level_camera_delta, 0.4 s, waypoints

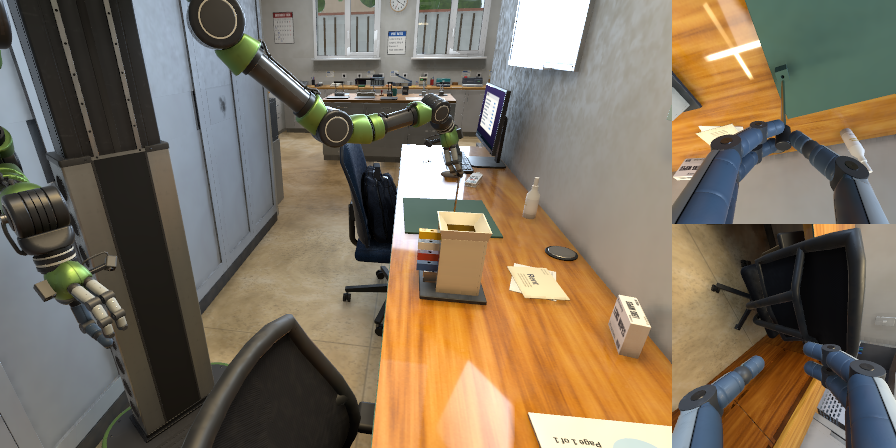R -395 432 512, 65 66 -39, 59 -75 -30, 42, tips 0 -30 145, 12 29 147, -12 29 147. L 409 364 1234, 33 94 -12, 49 -7 87, 7, tips 0 14 145, 12 -8 147, -12 -12 147. Base. Camera 600, -1 41 91, 100 1 0

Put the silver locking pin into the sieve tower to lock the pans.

R500500500500500500501t500500501i500500500m500500500 L442454384499500499493t500485494i500501500m500519492 B500500500
